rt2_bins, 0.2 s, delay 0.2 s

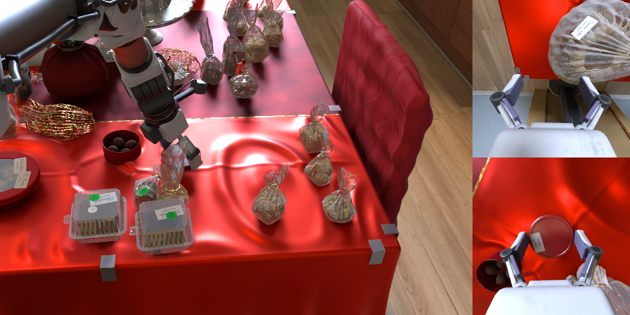R 681 -442 25, 21 -27 -94, -78 -62 0, 82. L 563 248 201, 0 0 -100, 0 -100 0, 96. Camera -168 -434 704, 77 -11 -63, -11 -99 4

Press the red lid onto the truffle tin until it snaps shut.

0 123 159 139 127 128 142 63 128 128 128 128 128 128 0
